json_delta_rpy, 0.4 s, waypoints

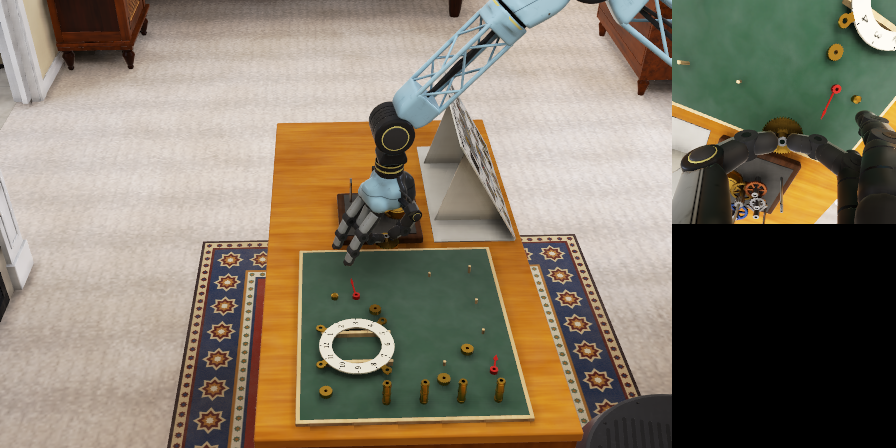R 797 10 100, 1 1 -100, 81 59 2, 9, tips 0 -19 158, 30 101 174, 0 13 160, -30 100 174. Camera 600 1388 1205, 17 -78 -61, -98 -21 -1

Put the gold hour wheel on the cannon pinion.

{"arm": {"position": {"x": 18.0, "y": -89.8, "z": 47.1}, "rotation": {"roll": -0.3, "pitch": 0.1, "yaw": 7.5}, "grip": 0.00, "thumb": {"thumb_x": 0.0, "thumb_y": 2.8, "thumb_z": -1.3}, "index": {"index_x": 0.0, "index_y": -0.1, "index_z": 0.0}, "middle": {"middle_x": 0.0, "middle_y": -4.1, "middle_z": -2.1}, "ring": {"ring_x": 0.0, "ring_y": 0.1, "ring_z": -0.1}}}
